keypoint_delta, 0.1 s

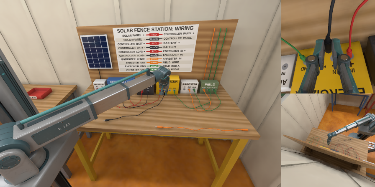R 158 592 904, 12 93 35, -95 0 31, 11. Base. Camera 673, -3 54 84, 100 5 0

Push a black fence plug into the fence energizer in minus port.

R519517539477500510497500497 B500500500
